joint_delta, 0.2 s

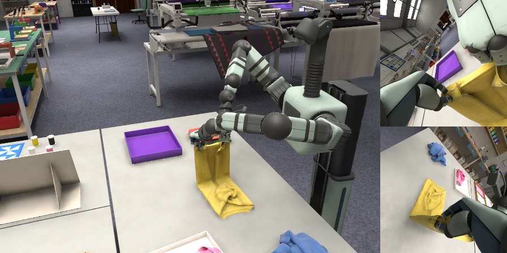R joints 143 30 47 127 28 -15 -67, 394 -73 191, 3 -19 -98, 28 94 -17, 0, tips 13 33 103, 14 46 104, 6 37 53, -8 36 47. L joints 114 24 65 97 24 -10 -67, 520 -48 191, 3 -19 -98, -45 87 -18, 0, tips 12 -33 104, 14 -46 104, 6 -37 53, -8 -36 47. Torso joints 709. Base. Camera 734 1169 893, -13 -89 -44, -99 16 -3

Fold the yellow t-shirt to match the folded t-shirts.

R498455527491500503544500t501509497i501492497m500500500r500499500 L510547491535490496487501t502488496i502511496m500500500r500501501 B500500500
